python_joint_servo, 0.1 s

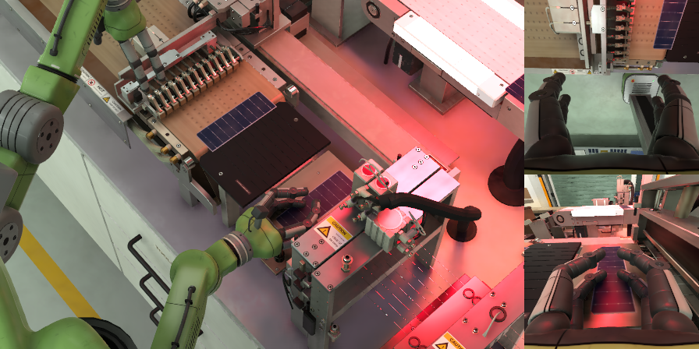R joints -37 -25 57 52 85 44 -13, 609 4 214, 99 -2 -15, -2 -100 0, 15, tips 18 -16 147, 18 16 147, -18 16 147, -18 -15 147. L joints 24 11 90 16 72 -162 138, 517 396 358, 0 0 -100, 0 -100 0, 126, tips 18 74 147, 18 -74 147, -18 -74 147, -18 74 147. Torso joints 770. Camera 34 -581 1592, 34 42 -84, 76 -65 -2
right.servo_j([-0.639, -0.443, 0.999, 0.912, 1.485, 0.766, -0.226])
right.gripper.move(0.015)
right.move_thumb(0.018, -0.016, 0.147)
right.move_index(0.018, 0.016, 0.147)
right.move_middle(-0.018, 0.016, 0.147)
right.move_ring(-0.018, -0.015, 0.147)
left.servo_j([0.427, 0.197, 1.577, 0.279, 1.264, -2.828, 2.407])
left.gripper.move(0.126)
left.move_thumb(0.018, 0.074, 0.147)
left.move_index(0.018, -0.074, 0.147)
left.move_middle(-0.018, -0.074, 0.147)
left.move_ring(-0.018, 0.074, 0.147)
torso.move(0.770)

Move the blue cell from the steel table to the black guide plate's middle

right.servo_j([-0.665, -0.468, 1.002, 0.928, 1.474, 0.796, -0.226])
right.gripper.move(0.016)
right.move_ring(-0.018, -0.016, 0.147)
left.servo_j([0.427, 0.199, 1.575, 0.279, 1.263, -2.827, 2.407])
